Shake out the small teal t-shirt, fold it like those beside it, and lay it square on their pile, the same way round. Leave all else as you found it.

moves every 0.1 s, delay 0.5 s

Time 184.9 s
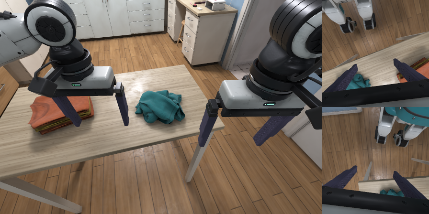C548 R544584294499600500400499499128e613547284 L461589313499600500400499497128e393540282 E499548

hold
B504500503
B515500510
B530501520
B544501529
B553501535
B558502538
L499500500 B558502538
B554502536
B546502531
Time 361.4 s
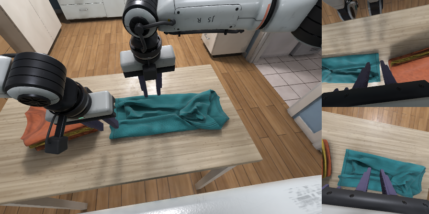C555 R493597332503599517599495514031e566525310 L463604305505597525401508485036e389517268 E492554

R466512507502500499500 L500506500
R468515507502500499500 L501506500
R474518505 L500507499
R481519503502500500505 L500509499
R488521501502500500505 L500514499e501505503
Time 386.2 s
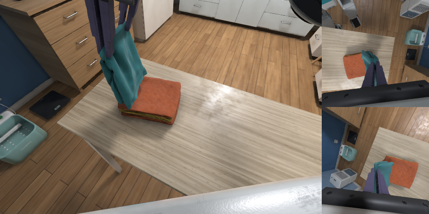C555 R475553355463592508590538481007e559515308 L470553325478597509404477519007e420495279 E492554

R484510510501500503500 L483509508501500503500
R484511510501500503500 L484511507501500503500
R486511509501501503500 L486512507501500503500
R489513507501501503500 L489514506501500503500
R493515505501500502500 L493515505e500503502
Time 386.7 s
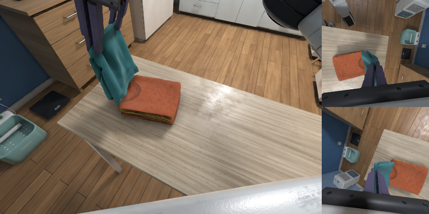C555 R467555360459591510589542481007e550517308 L462555330473596510406472519007e418497279 E492554

R498517504501500502500 L499516502500499501500
R503517502 L503517500
R507514501500500500500 L506515499
R510510499500500499500 L508510498
R514507497500500498500 L513506497500500499500
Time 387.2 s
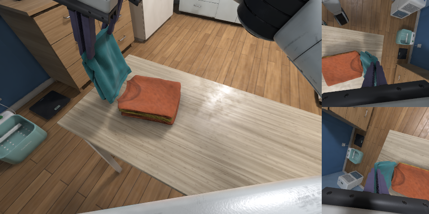C555 R459560365455589510586546480007e542520307 L454561334469594511407467519007e415500280 E492554

R519505496 L518504496500500498500
R520505496500500498500 L520503496500500498500
R519505495 L519504496499500498500
R517506494499500498500 L518506496
R517507495 L517508496500500499500
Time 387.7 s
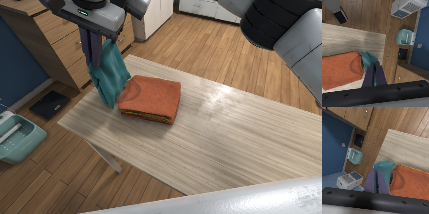C555 R460569366454588511586548481007e547525309 L455569335467594511408466518007e416503281 E492554

R517508495499500499500 L517509496500500498500e508501503
R516509496499500499500 L516509496e508501503
R515509496499499498500 L516509496500500499500e509503504
R515510495 L516510497500500498500e509505504
R515511495500500499500 L515510497e508506504
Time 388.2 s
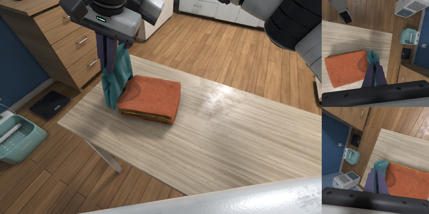C555 R471572363457590511587545480007e559527310 L465572333470595510407469519007e421504284 E492554

R515511496 L515510496500500499500e509504504
R515510496 L515510496500500498500e509503504
R514510496 L515511496
R514511496 L514511496499500499500
R514512496 L514511495
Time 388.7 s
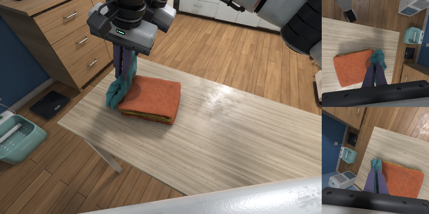C555 R480577361459591510589542480007e568529311 L475578331473596511406472519007e426506286 E492554

R513511496 L513510495500499499500
R512510497 L511509496500500498500
R509508498 L508507497
R506505498 L506505498
R504502498
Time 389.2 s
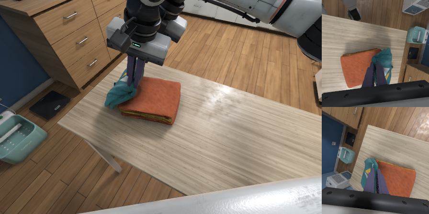C555 R488583359459591510589542480007e577533310 L483584329475596510405474519007e431509288 E492554

L501501500
hold
hold
hold
hold
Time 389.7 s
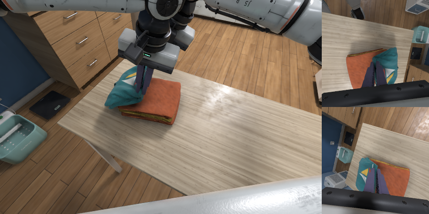C555 R493588357459591510589542480007e583535308 L488588327477597509405475519007e434511290 E492554

R500499501
hold
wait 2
R503502499 L503502499500499500500
R508504498 L507504498
R511506498 L511506498
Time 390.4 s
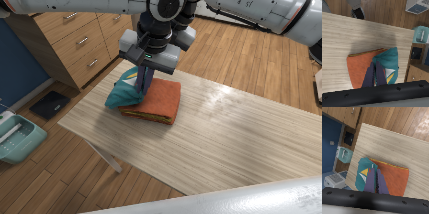C555 R494588357459591510589542480007e584535308 L488588327477597510405475519007e434512290 E492554

R512507499 L513507498500500499500
R513509498 L514508497
R514510498499499499500 L514508496
R514509497 L513508496
R513509497 L512509496500499499500
R513509497 L512510496
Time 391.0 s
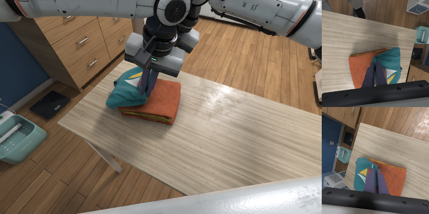C555 R497590356459591510589542480007e586536307 L492590326477597509405475519007e437513290 E492554

R513509497 L513510496500500499500e510502500
R512509496 L512510496
R511509496 L511510496500500499500
R510509497 L510510497
R509509498 L510510498500500499500
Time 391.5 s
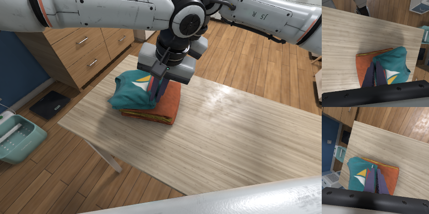C555 R504595355460591509589541480007e592539305 L499595324478597509404477518007e442516291 E492554

R507506499 L509508498
R505504499 L507506499
L505505499
L503504499499500498500
hold
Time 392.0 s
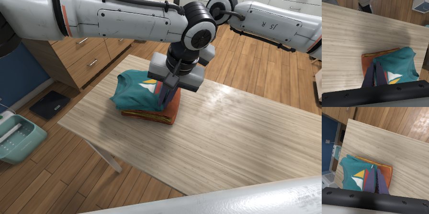C555 R510600353460591509589541481007e598541302 L505600323479597509404477519007e448518292 E492554

hold
hold
hold
R501501501
hold
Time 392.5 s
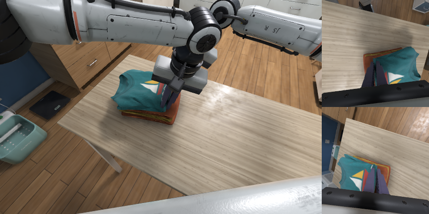C555 R512601353460591509589541481007e600542301 L507601323478597509404477518007e450519292 E492554

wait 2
R503500499 L505502498
R505499499 L508501497
R506499499 L509501497
R505500498 L508502498
R504501499
R503501500500500500510 L503503499500500499510
R503501500 L503503499
R504500499500500500519 L505502498500500499519
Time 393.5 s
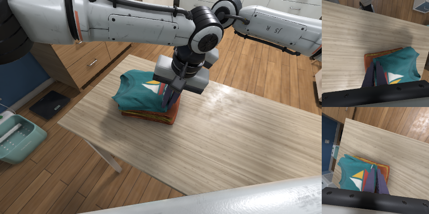C555 R513601353460591509589541480007e601542301 L508601322479597509404477518007e451519292 E492554

R505500499 L506501498
R506499499 L505499500
R507499498 L506498500
R508499498 L509498498499500499500
R510498498 L511498497499500496500
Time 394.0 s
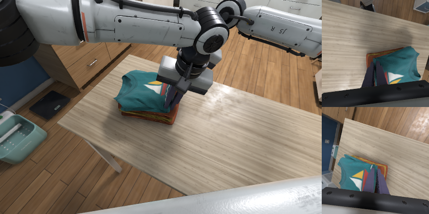C555 R515601352460591509589541481017e603542300 L510601322479597509404477518007e453519292 E492554

R512497498500500500505 L512497497499500493505
R514495498 L513494498499500492500
R515493498500500500506 L515492497498500492506
R515487498 L515487496498500492500
R513480498500500500506 L514481497498500492504e495492499
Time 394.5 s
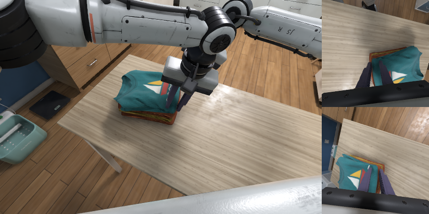C555 R519601351460591509589541480026e606542298 L514601321480598509404479518026e456520291 E492554

R510473499 L511474498499500492500
R508470498499500500504 L507472499499500492504
R505475499 L505476499498500492500
R503483499 L504483500498500493500
R501491500 L503491500499500496500
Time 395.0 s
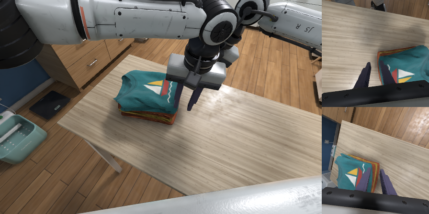C555 R526597350460591510589542480032e611540294 L521597319494600506402493519032e453520292 E492554

hold
R500500500
hold
hold
hold
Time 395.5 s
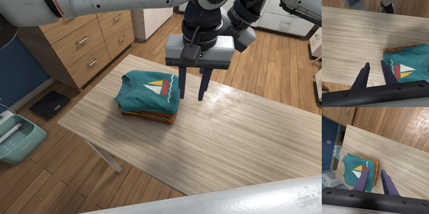C555 R530583349460591509589541480040e613535293 L525584318508600503402508519040e447516291 E492554

hold
L500501501
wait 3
R506497496501500497509 L497496497500499500509
R513494491501501494524 L495493494501498501524
R520492485500502492500 L493490492502498501500
R525493482500502491539 L492488491502497502539
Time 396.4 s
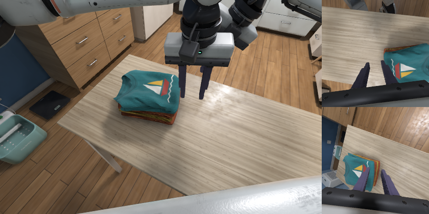C555 R531583349460591509589541480040e613535293 L526583319509600503402509519040e447516291 E492554

R526493481500502490500e512488488 L491487490502497502500
R526492481500502490516 L490487489502497502531
R525491481500502490500 L489487490502496502500
R525491481500502489515 L490487490501496502515
R525490481500502489500 L490487490502497502500
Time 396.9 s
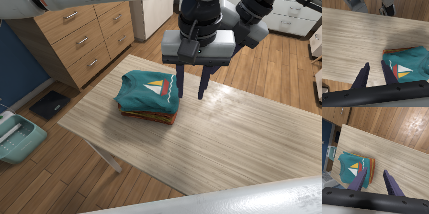C555 R537580345468594511592533479068e615533291 L523580316508600505402507516053e444514291 E492554

R525490480500502490513 L490488489502497502512
R523490481500502491500 L491489489502497502500e494486493
R521491483499502491506 L492490491501497502506
R517493488499501493500 L494492493
R512495492500501495500 L496494495500499501500
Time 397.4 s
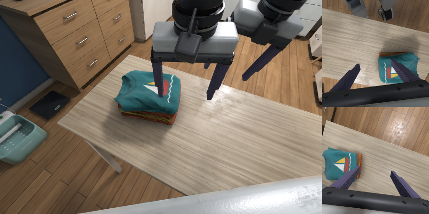C555 R551576334488598513596515475110e620528285 L518573310504599510400503509110e440508289 E492554

R506498496
hold
hold
hold
hold
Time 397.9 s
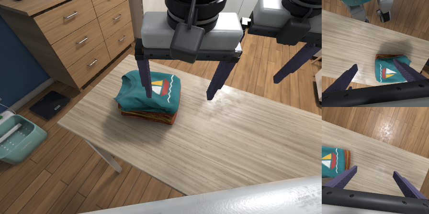C555 R563571326503599513596501472128e624526281 L514567305501599513400500505128e437501286 E492554

hold
hold
R500500499
hold
hold
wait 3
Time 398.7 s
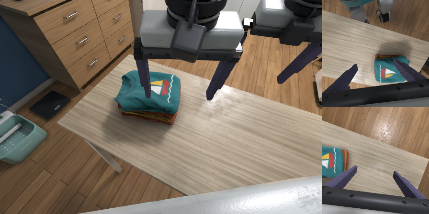C555 R564570325504599513596499472128e624525280 L513567305500599513400500504128e437501286 E492554

hold
hold
hold
hold
hold
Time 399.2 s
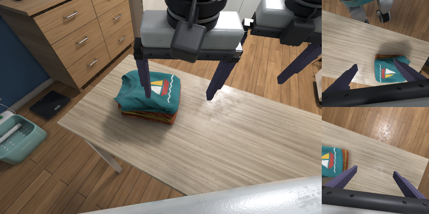C555 R564570325504599513596500472128e624525280 L513567305500599513400500504128e437501286 E492554

hold
hold
hold
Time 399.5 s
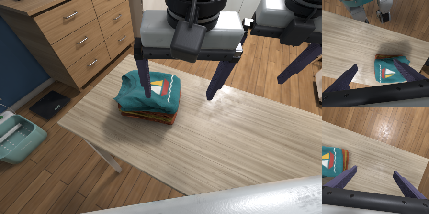C555 R564570325504599513596500472128e624525280 L513567305500599513400500504128e437501286 E492554

hold
hold
hold
hold
hold
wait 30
done
